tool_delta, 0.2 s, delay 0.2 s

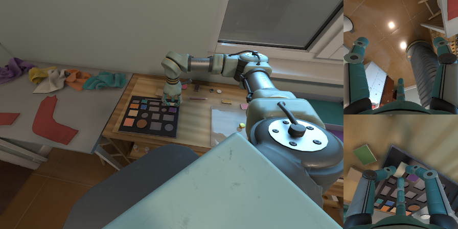R 5 554 477, 0 100 0, -12 0 -99, 25, tips 0 -20 146, 18 10 147, -18 10 147. L -646 257 -23, 0 100 0, 20 0 98, 142, tips 0 82 147, 71 -41 147, -71 -41 147. Base. Head -34 54. Camera 599, 0 81 58, 100 0 0

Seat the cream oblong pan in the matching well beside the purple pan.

R500501496500500500499t500500501i500500500m501500499 L500500500 B500500500
